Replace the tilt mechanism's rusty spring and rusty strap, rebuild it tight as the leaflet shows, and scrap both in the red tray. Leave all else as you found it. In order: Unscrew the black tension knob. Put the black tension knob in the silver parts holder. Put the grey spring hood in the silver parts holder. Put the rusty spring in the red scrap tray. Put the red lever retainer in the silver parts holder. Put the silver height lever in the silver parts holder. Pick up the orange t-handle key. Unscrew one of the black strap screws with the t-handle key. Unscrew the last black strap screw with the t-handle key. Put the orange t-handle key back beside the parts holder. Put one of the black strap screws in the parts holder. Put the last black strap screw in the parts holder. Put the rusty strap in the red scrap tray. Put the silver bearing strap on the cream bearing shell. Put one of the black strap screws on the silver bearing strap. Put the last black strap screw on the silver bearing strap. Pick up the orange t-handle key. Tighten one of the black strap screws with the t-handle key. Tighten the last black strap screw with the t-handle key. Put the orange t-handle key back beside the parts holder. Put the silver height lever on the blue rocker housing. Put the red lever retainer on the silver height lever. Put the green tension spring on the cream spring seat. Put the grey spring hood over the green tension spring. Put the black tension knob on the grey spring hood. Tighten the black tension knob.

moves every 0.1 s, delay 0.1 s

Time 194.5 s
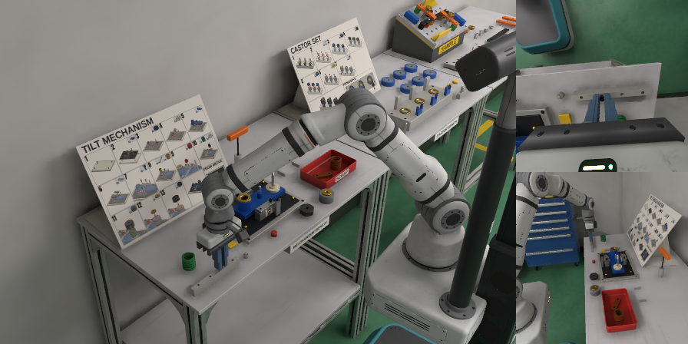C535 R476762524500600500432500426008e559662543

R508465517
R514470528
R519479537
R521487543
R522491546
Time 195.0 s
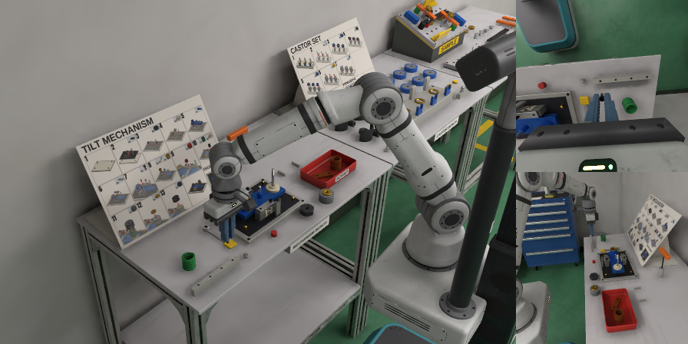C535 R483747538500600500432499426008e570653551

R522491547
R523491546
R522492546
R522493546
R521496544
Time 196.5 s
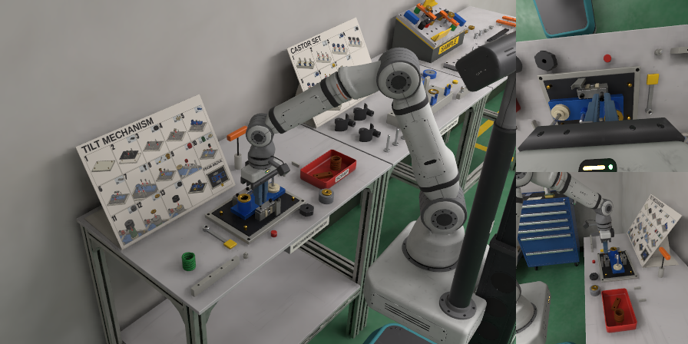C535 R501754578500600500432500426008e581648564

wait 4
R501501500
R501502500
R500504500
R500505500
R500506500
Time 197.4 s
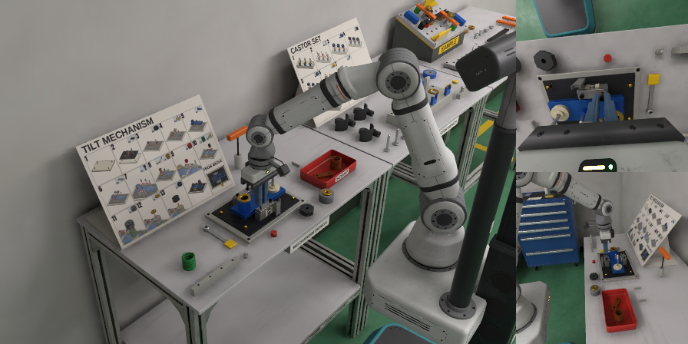C535 R501755578500600500432500426008e580648564

R500506500
R500506500
R500505500
R501503500
R500500500
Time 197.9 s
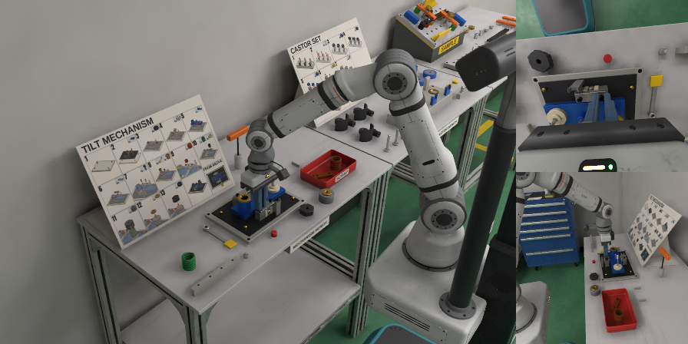C535 R501758578500600500432500426009e579649564

hold
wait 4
R501500500500500500512
hold
hold
hold
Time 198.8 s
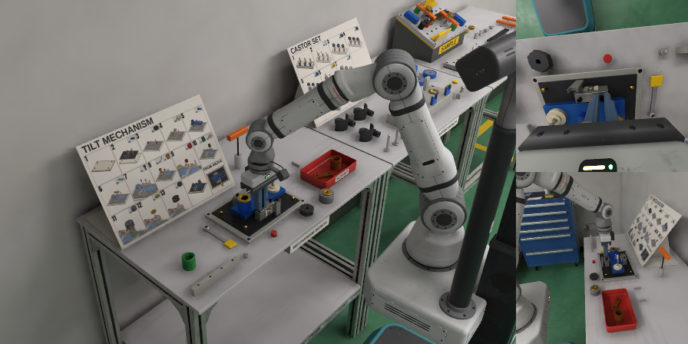C535 R502758578500600500432500426017e579649564

hold
hold
R500488501500498500500
R499476503500495500504
R498465512500489500500
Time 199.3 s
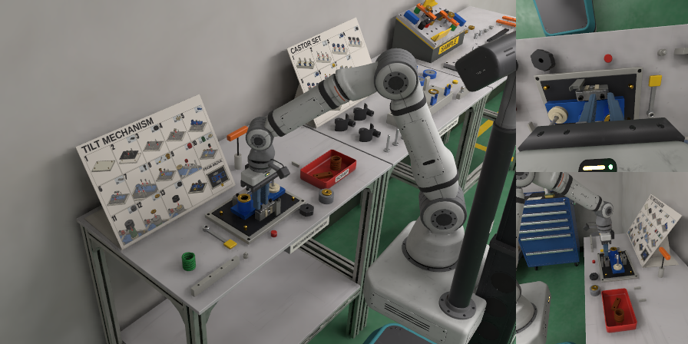C535 R501753578500600500435500424020e581648564

R495461524500482500507
R491466537500476500500
R489475546500472500504
R487482550501470500500
R488483551501468500503
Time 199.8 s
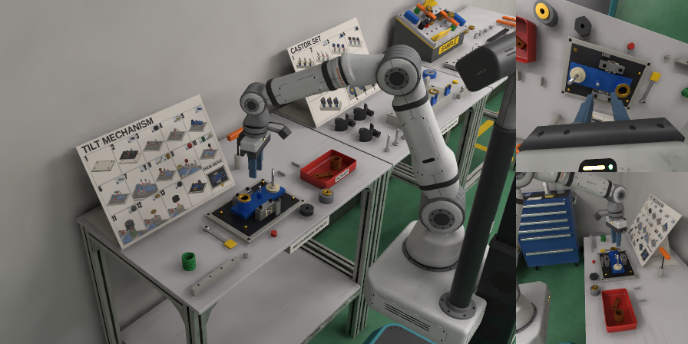C535 R496737598499600500474500403031e580649570

R488482551501466500500
R488482552500465500503
R488483552501465500500
R488483551501466500500
R488483550501469500500
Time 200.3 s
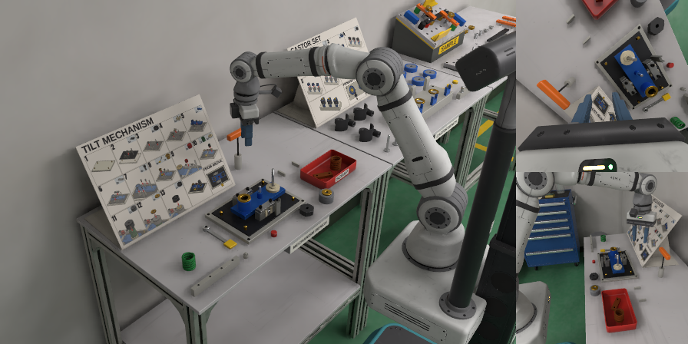C535 R490728625500600500537500407037e571656583

R488485550501471500500
R489494544500476500500
R491505536500482500500
R494517523501487500500
R497523511501490501500
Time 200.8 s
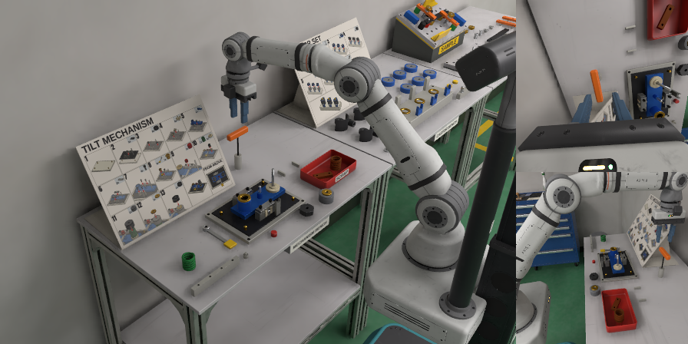C535 R484727646500600500570500429037e562668595

R499520503
R500513501500498500500
hold
hold
hold
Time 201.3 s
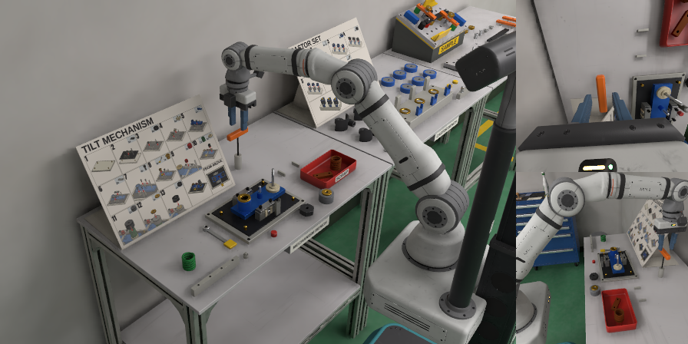C535 R484733647500600500574500433037e561669596

hold
R500500500
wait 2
R500510500
R500520500
R500527500
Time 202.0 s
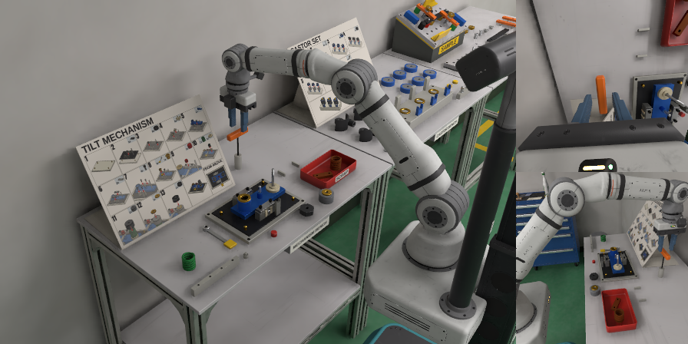C535 R484738647500600500574500433037e561669596

R500528500
R501529500
R500528500
R500522500
R500514500
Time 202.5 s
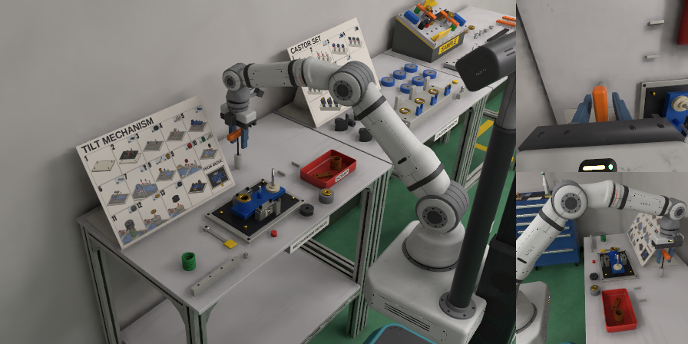C535 R484752647500600500574500433037e559671598

R501506500
hold
hold
R500500500500501500463
hold
hold
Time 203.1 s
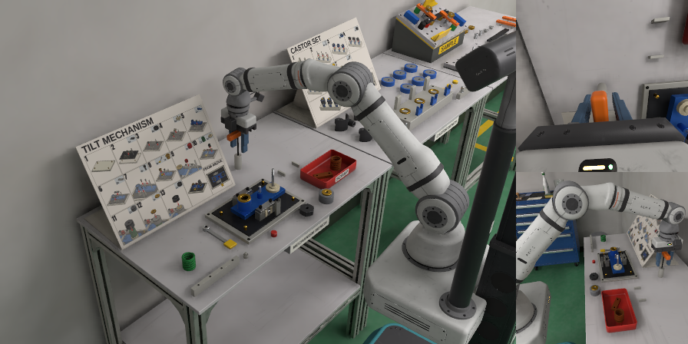C535 R484754647500600500573500432037e559672598

hold
hold
hold
hold
hold
R500491500
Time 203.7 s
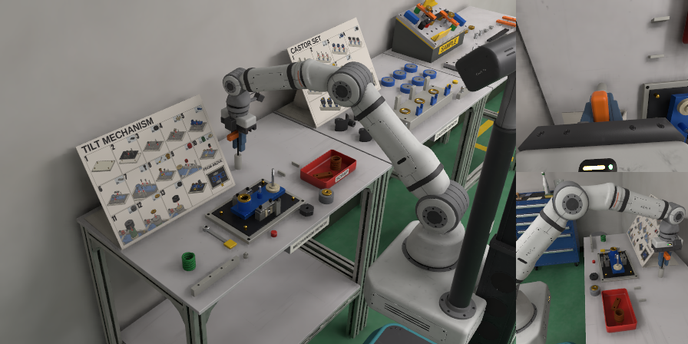C535 R484754647500600500573500432017e559672598

R500480500
R500465499500499500500
R501455498500498500500
R503453491500495500500
R505459481500491500500
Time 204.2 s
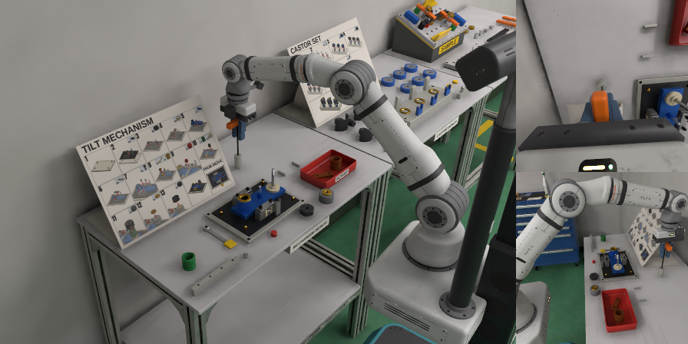C535 R484738647500600500575500434017e562668595

R508470467500486500500
R510482456500483500500
R512490450500481500500
R513493449500480500500
R513494448500479500500
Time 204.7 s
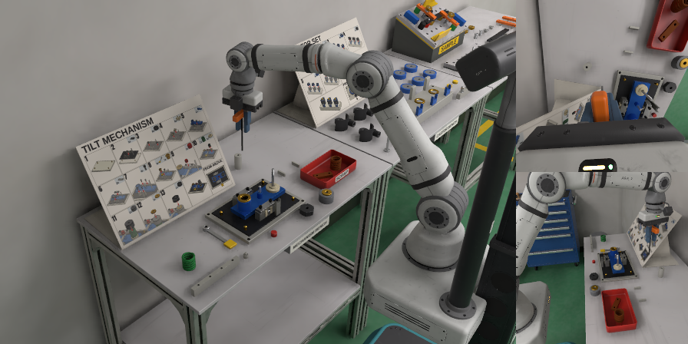C535 R489726626499600500591501458017e573655581

R513494448500478500500
R512494448500478499500
R512494448499479499500
R512495448499480500500
R513496449499481500500
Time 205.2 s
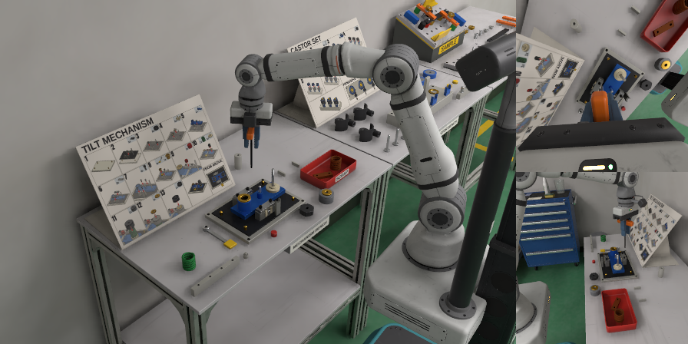C535 R496724598500600500600500497017e584647568

R512504455500484500500
R509513463500487500500
R505521477499490500500
R502524489499493500500
R501520496
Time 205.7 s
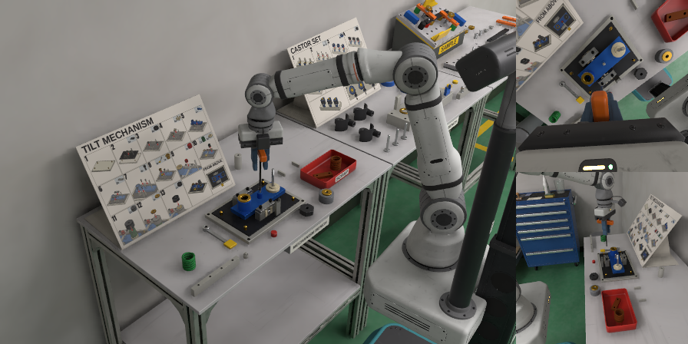C535 R501730579499600500598501522017e589645563

R500512499500499500500
R500505500
hold
hold
hold
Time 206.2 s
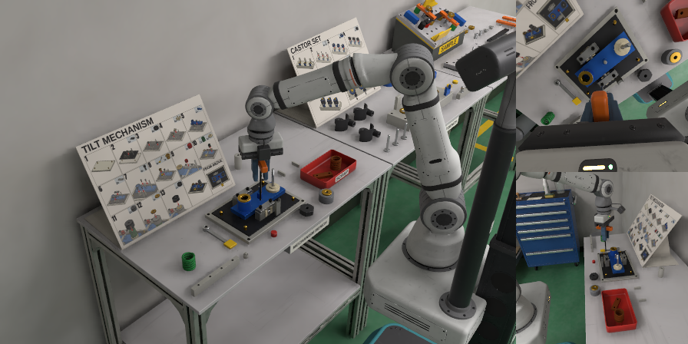C535 R501734579499600500597501524017e588645563

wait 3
R500506500500502500500
R500511500500504500500
R501511499500504500500
R501507499500504500500
R500506499
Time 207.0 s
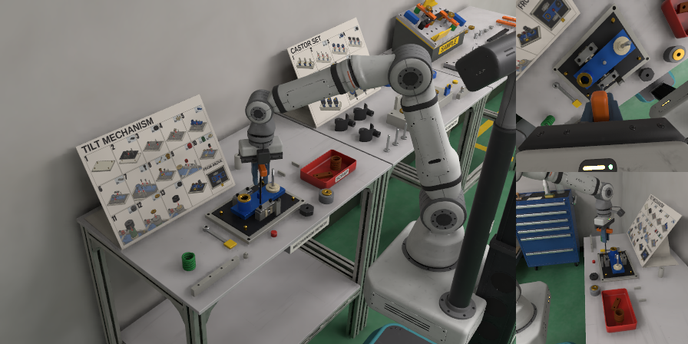C535 R501738579499600500598501519017e587645563

R500506500500501500500
hold
hold
R500500500
hold
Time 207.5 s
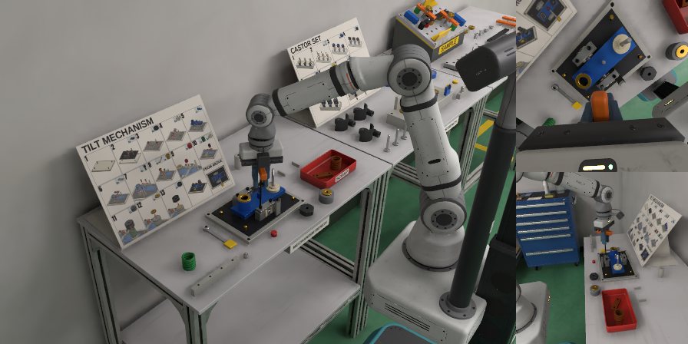C535 R501740578499600500598501517017e586646563

R500500500500504500500
R501500500500525500500
R502500500500547500500
R502501500500557500500
R502501500500559500500
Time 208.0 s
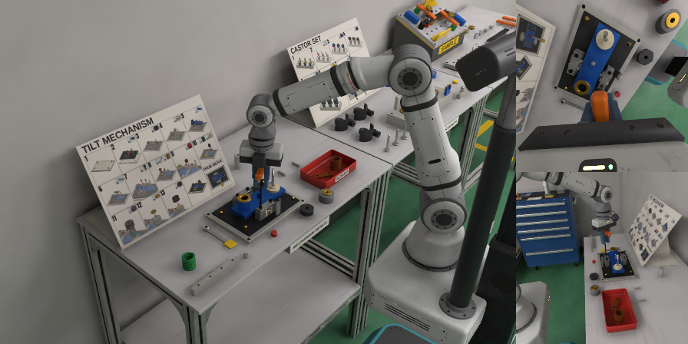C535 R502740578499600500592501461017e587645563

R501501499500560500500
R501500499500560500500
R501500499500560500500
R500500499499560500500
R500500499500559500500
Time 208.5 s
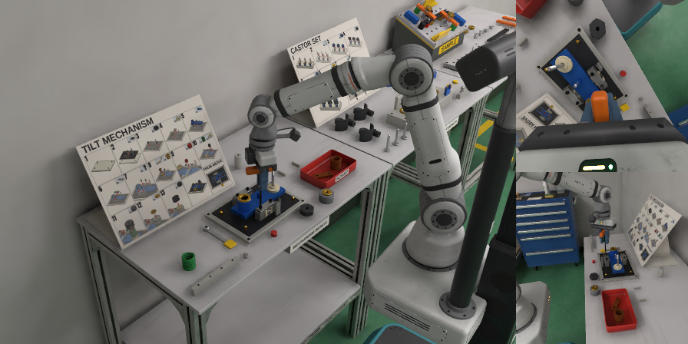C535 R502740578499600500506500400017e587645563

R500500498500559500500
R499500498500560500500
R499500499500560500500
R499500499499560500500
R499500500500560500500
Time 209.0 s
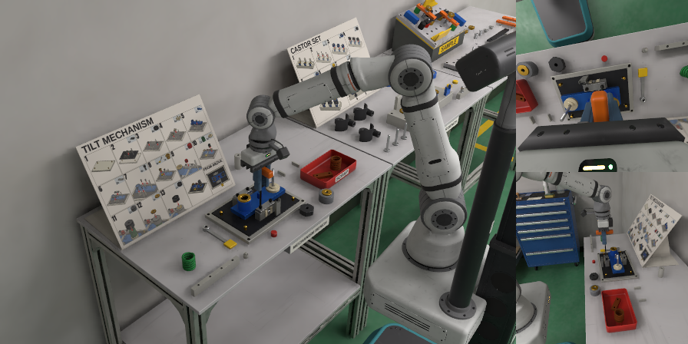C535 R502740577500600500414500450017e587645563

R498500500500560500500
R498500500500560500500
R498500501500560501500
R499500501500560501500
R499501501500559500500
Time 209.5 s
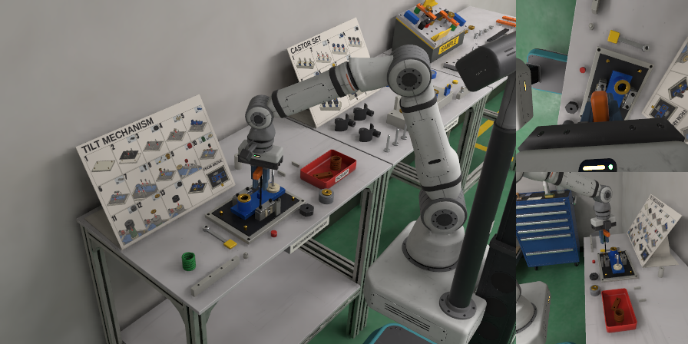C535 R501740577499600500417500555017e586646563

R499501502500559500500
R499501502500560500500
R500500502500556500500
R500500501500535500500
R500500501501513500500
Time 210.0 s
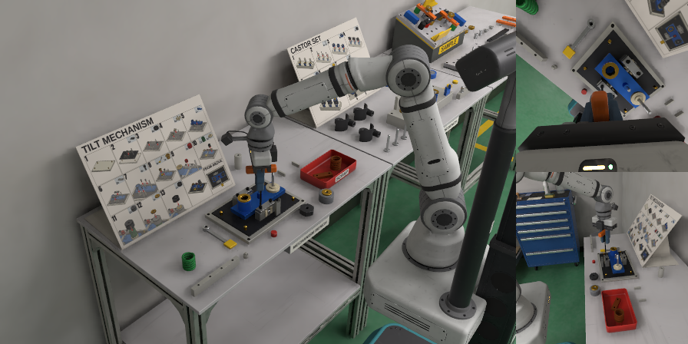C535 R501740577499600500497500600017e586646563

hold
hold
R500497500500490500500
R500494500500479500500
R501494499501462500500
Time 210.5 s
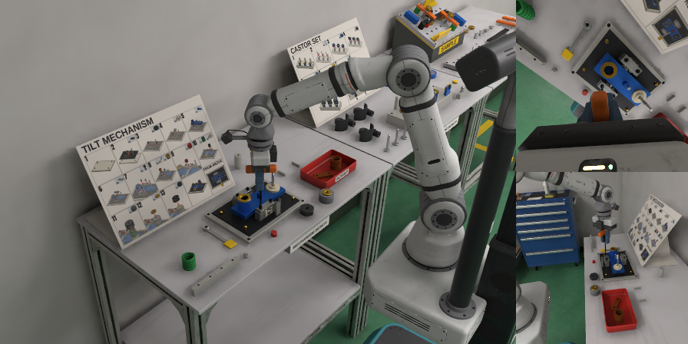C535 R501739577499600500484500599017e586646563

R501498498501448500500
R501500498500441499500
R501500499500440499500
R502499499500440500500
R502499499500440500500
